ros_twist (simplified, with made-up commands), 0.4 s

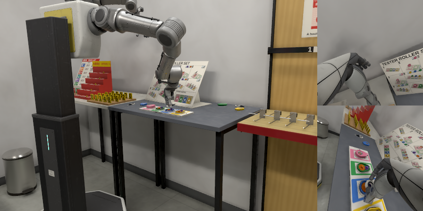R 374 -411 897, 1 -1 -100, 75 66 0, 12, tips 17 32 123, 18 71 124, 7 48 68, -11 47 60. L 675 -41 1347, 0 0 -100, -100 0 0, 104, tips 9 10 133, 25 -112 135, 6 -113 135, -11 -113 131. Base. Camera -953 -1142 1196, 84 51 -19, 51 -86 -3

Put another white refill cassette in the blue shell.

right_twist: {linear: {x: 0.000, y: 0.003, z: -0.023}, angular: {x: 0.01, y: 0.00, z: 0.02}}
right_gripper: {position: 0.000}
right_thumb: {thumb_x: 0.000, thumb_y: -0.017, thumb_z: 0.005}
right_index: {index_x: -0.003, index_y: 0.015, index_z: 0.007}
right_middle: {middle_x: 0.000, middle_y: 0.003, middle_z: -0.003}
right_ring: {ring_x: 0.000, ring_y: 0.000, ring_z: 0.000}
left_twist: {linear: {x: 0.000, y: 0.000, z: 0.000}, angular: {x: 0.00, y: 0.00, z: 0.00}}
left_gripper: {position: 0.104}
left_thumb: {thumb_x: 0.000, thumb_y: 0.000, thumb_z: 0.000}
left_index: {index_x: 0.000, index_y: 0.000, index_z: 0.000}
left_middle: {middle_x: 0.000, middle_y: 0.000, middle_z: 0.000}
left_ring: {ring_x: 0.000, ring_y: 0.000, ring_z: 0.000}
cmd_vel: {linear: {x: 0.000, y: 0.000}, angular: {z: 0.000}}
